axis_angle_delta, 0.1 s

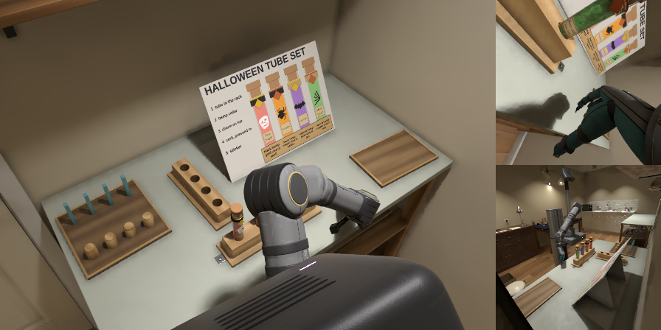R 304 -408 42, -16 -35 -92, 91 -42 0, 52, tips 12 -7 104, 13 79 106, 5 37 62. Base. Camera -71 211 960, 55 -39 -74, -57 -82 0

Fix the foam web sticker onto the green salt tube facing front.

position: -0.2 -0.6 -0.8; rotation: -0.90 0.43 0.05 9.1; gripper: 5.3; thumb: 0.0 0.0 0.0; index: 0.0 0.1 0.0; middle: 0.0 0.0 0.0
base: 0.0 0.0 0.0
